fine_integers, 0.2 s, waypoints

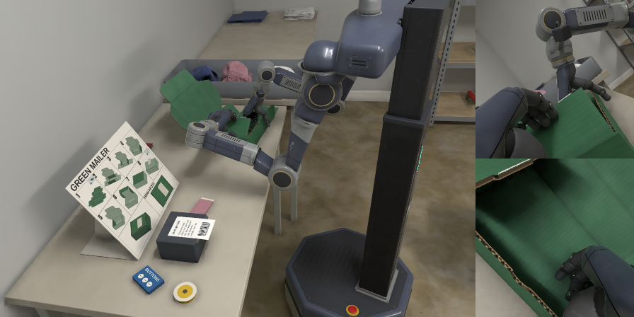R 447 -76 29, -31 -12 -94, 88 35 -33, 43, tips 15 7 125, 14 88 124, 6 44 73, -10 41 64, -21 39 59. L 465 102 106, 9 -59 -80, -13 79 -60, 68, tips 15 -5 125, 21 -91 125, 4 -86 125, -13 -89 122, -28 -90 109. Base. Camera -253 1123 812, 47 -69 -56, -85 -52 -8
44726,-7583,2927,-16428,-24173,4029,4333,1505,730,12465,1422,8764,12389,619,4362,7316,-990,4078,6450,-2130,3903,5862,46545,10222,10551,-2357,29264,-9722,6793,1511,-546,12471,2114,-9062,12504,422,-8616,12483,-1258,-8903,12164,-2758,-9023,10888,0,0,0

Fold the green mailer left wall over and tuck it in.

43792,-7942,1328,-16089,-23689,4930,4036,1461,830,12471,1518,8441,12519,622,4365,7239,-994,4081,6451,-2056,3901,5788,46706,9362,9162,-2398,29470,-9303,6919,1521,-524,12469,2114,-8962,12604,425,-8768,12532,-1261,-8883,12164,-2794,-9039,10887,4,4,3
